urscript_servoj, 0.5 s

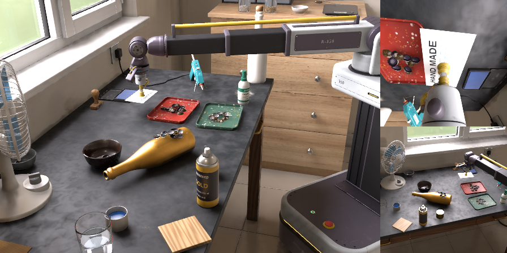R joints 26 89 193 193 0 -88 94, 831 -378 63, 2 0 -100, 87 -50 1, 0. Torso joints 530. Camera 1363 1081 716, -40 -80 -46, -89 46 -3
servoj([0.4521, 1.5542, 0.193, 0.193, 0.0065, -1.5407, 1.6426])
rq_move(255)
set_torso([0.530])

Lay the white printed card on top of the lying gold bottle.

servoj([0.3445, 1.6265, 0.168, 0.168, 0.0505, -1.5505, 1.9090])
